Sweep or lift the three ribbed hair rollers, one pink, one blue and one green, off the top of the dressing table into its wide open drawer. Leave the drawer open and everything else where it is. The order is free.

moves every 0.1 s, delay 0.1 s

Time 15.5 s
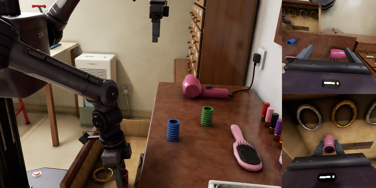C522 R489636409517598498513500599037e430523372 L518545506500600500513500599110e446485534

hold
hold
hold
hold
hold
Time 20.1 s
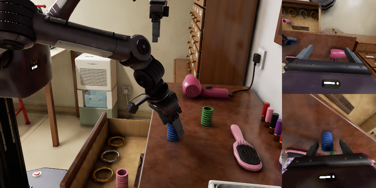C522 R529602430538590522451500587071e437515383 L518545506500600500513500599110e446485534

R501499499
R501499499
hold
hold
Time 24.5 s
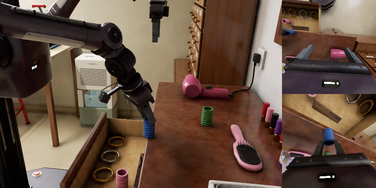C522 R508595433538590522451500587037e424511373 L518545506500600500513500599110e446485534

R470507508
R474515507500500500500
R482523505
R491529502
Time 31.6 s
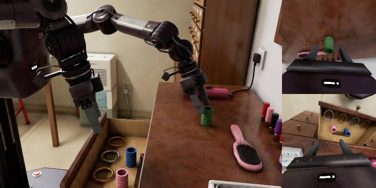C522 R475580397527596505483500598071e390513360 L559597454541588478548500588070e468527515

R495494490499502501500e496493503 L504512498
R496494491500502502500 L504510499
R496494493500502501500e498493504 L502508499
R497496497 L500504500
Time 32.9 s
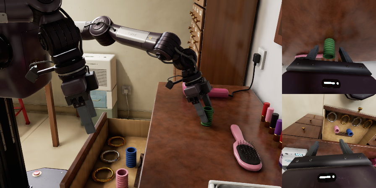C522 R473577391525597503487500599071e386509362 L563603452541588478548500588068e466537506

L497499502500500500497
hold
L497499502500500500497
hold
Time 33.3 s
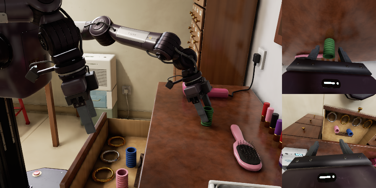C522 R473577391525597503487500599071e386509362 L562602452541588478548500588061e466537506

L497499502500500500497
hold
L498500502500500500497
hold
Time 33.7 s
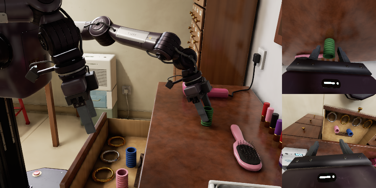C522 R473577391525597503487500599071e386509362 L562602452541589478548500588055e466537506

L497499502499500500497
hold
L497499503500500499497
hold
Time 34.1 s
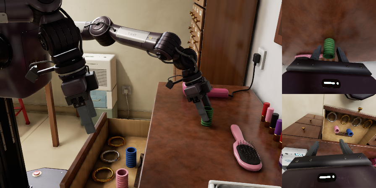C522 R473577391525597503487500599071e386509362 L563603452541588477548500588049e466537506

L497499502500500500497
hold
L497499502500500500497
hold
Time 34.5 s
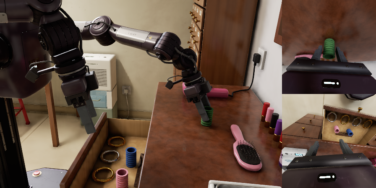C522 R473577391525597503487500599071e386509362 L562603452541588478548500588046e466537506

L498499502500500500497
Le500501499
L497499502499500500497
hold
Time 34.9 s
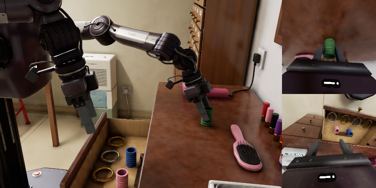C522 R473577391525597504487500599071e386510362 L562603452541588478548500588037e466536506

L497499502500500500497
hold
hold
hold
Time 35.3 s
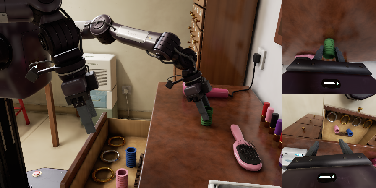C522 R473577391525597503487500599071e386510362 L562602452541588478548500588037e466535507

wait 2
L496494503
L494489504
L491485505
L488485505
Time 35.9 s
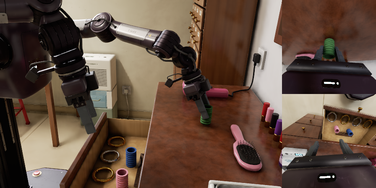C522 R473577391525597504487500599071e386510362 L562600452541588478548500588037e467533509

L484486506
L480489505500501500500
L477493505500502500500
L474497504500503501500
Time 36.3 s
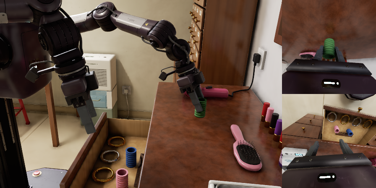C522 R473577391525597504487500599071e386510362 L556595454541588478548500588037e468523518

L471498504500504501500
L469499505500504501500
L468499505500505500500
L467500504500505500500
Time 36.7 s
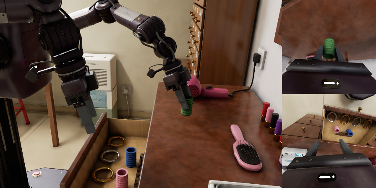C522 R473577391525597504487500599071e386510362 L543594455539589476553500585037e469517530

L467500504500504501500
L466500505501505501500e497491515
L465500505501505501500
L463501505500505501500
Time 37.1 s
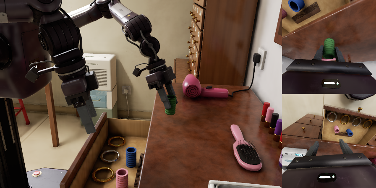C522 R473577391525597504487500599071e386510362 L529594457537589473559499581037e468513540

L463501505500505501500
L464501506500505501500e496494512
L466501505500505501500
L467503505501505500500
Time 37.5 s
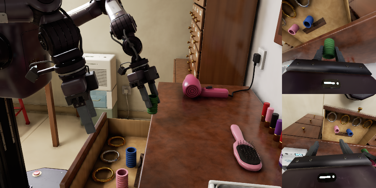C522 R473577391525597504487500599071e386510362 L513595459534589471565500576037e466510547

L469509504501504500500
L473515504500504501500
L482523502500503501500e504509500
L491530502
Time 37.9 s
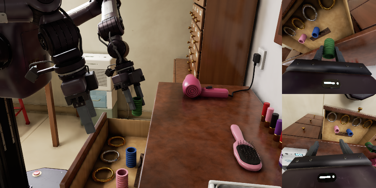C522 R473577391525597504487500599071e386510362 L499599460532590469570500571037e466511551

L496531501
L497529501
L498527501500501500500e506513494
L499526502
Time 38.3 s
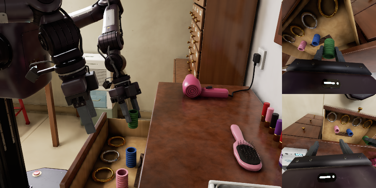C522 R473577391525597503487500599071e386510362 L497612461531590469571500571037e469517549

L500523501
L500522501
L500520501
L500517501e503509495
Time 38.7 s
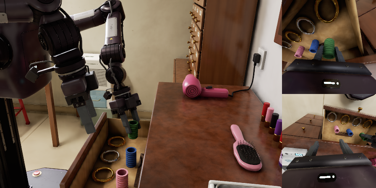C522 R473577391525597503487500599071e386510362 L497623461531590469571500570037e471523547

L500514501
L499512500
L499507500
L500501501
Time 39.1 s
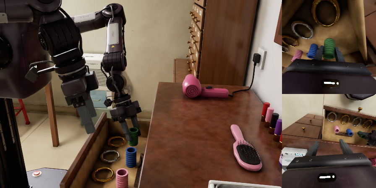C522 R473577391525597503487500599071e386510362 L497630461531590469571500570037e473527545

hold
L499499501
hold
hold
L499499501
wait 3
L500500501
L500502501
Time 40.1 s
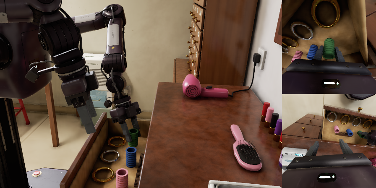C522 R473577391525597503487500599071e386510362 L497631461531590469571500570037e473527545

L500503501
L499503501499500500500
L499503501
L499503501
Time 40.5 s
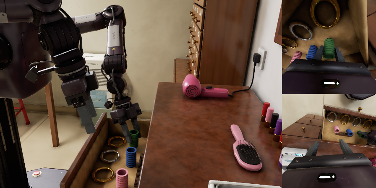C522 R473577391525597503487500599071e386510362 L498632461531590469571500570037e473528545

L499503500
L499503500
L499503501
L499503501
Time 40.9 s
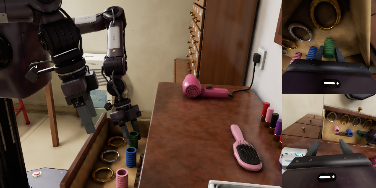C522 R473577391525597503487500599071e386510362 L497634461531590468571500570037e473530545

L499503501
L499504501
L500504501
L499499501
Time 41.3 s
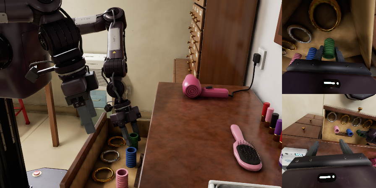C522 R473577391525597503487500599071e386510362 L497636461531590468571500570037e473531545

hold
hold
hold
hold
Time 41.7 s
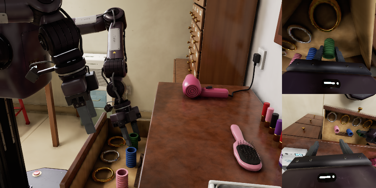C522 R473577391525597503487500599071e386510362 L497636461531590468571500570037e473531545

hold
L500499500500500500531
hold
hold
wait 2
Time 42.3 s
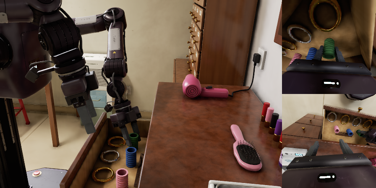C522 R473577391525597503487500599071e386510362 L497636460531590468571500570037e473531545

hold
hold
hold
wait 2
L500495502
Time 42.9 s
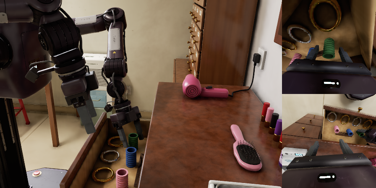C522 R473577391525597503487500599071e386510362 L497636460531590468571500570068e473531545

L500490503
L499485502
L499482501
L500479501
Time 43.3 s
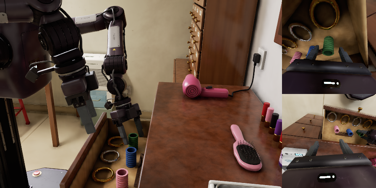C522 R473577391525597503487500599071e386510362 L497632461531590468571500570068e473529546

L499478501e496487503
L499475501
L499473502
L498471502
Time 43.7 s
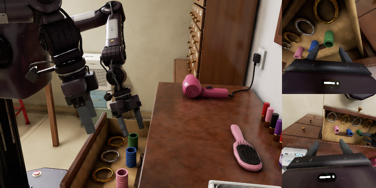C522 R473577391525597504487500599071e386510362 L498622461531590468571500570068e471523549

L498471503e494484505
L498471506500498501500
L498471510501495502500
L499471514502494502500
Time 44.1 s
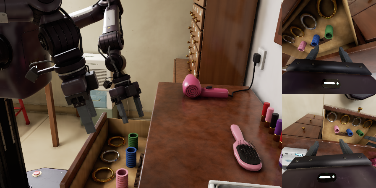C522 R473577391525597503487500599071e386510362 L497609462531590469570501571068e468516552

L499473517501494502500e491485510
L499475521501494502500
L500477524502494502500
L499479526502494502500
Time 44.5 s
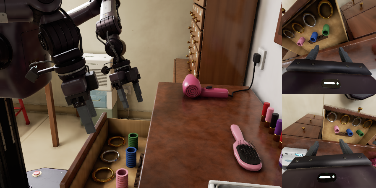C522 R473577391525597504487500599071e386510362 L497597470531591473563501577068e464510558

L498481527501493502500
L498482527501493502500
L500482527501494502500e487492516
L500482526502494502500
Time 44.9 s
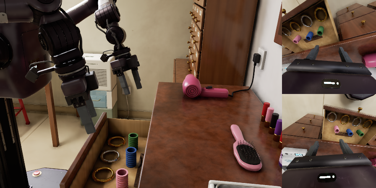C522 R473577391525597504487500599071e386510362 L497590480530593478556501583068e459507567

L499482525502494501500
L499483524501495501500
L499484524501495502500
L498486522501495502500
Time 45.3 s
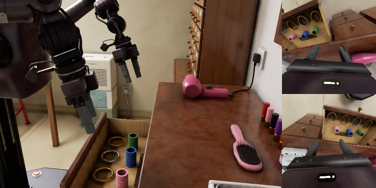C522 R473577391525597504487500599071e386510362 L497581492530594483548501588068e453504574

L498487520501496501500
L499488518501496501500
L499489517501496501500e492496506
L499491515501497501500
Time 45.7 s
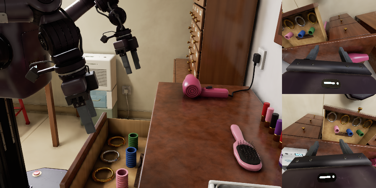C522 R473577391525597504487500599071e386510362 L496575501529595486542501591068e449504580

L498492512501498501500e492494503
L499495507
L499498502500499500500
hold
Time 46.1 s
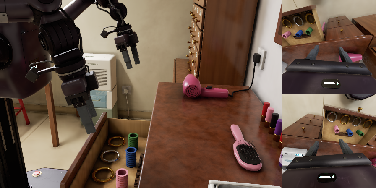C522 R473577391525597503487500599071e386510362 L496572506528595488539500592068e446502582

hold
hold
hold
hold
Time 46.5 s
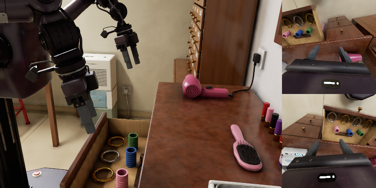C522 R473577391525597503487500599071e386510362 L496572506528595488538500593068e446502581

hold
hold
hold
hold
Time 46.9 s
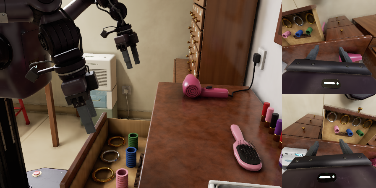C522 R473577391525597503487500599071e386510362 L496572506528595488538500592068e446502581

done
